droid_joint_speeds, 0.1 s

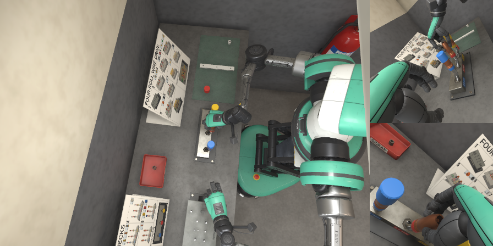R joints 73 23 -71 113 38 -101 75, 458 12 166, -2 -3 -100, 100 0 -2, 17, tips 13 29 123, 23 59 125, 4 63 125, -10 43 56, -22 42 51. L joints 18 100 -25 106 161 -55 -87, 417 304 208, 14 -38 -91, -32 86 -41, 37, tips 15 -21 124, 24 -73 125, 6 -73 125, -10 -41 66, -21 -40 59. Torso joints 280. Base. Camera 493 336 1281, 8 -28 -96, -99 -13 -5

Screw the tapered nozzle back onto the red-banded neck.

[0.02, 0.00, 0.03, 0.05, 0.03, -0.06, 0.01, 0.98, 0.009, 0.005, -0.002, 0.000, 0.000, 0.000, 0.000, 0.000, 0.000, 0.000, 0.000, 0.000, 0.000, 0.000, 0.000, 0.02, 0.03, -0.04, 0.02, 0.04, 0.01, -0.03, 0.61, 0.000, 0.000, 0.000, 0.000, 0.000, 0.000, 0.000, 0.000, 0.000, 0.000, 0.000, 0.000, 0.000, 0.000, 0.000, 0.000, 0.000, 0.000, 0.00]
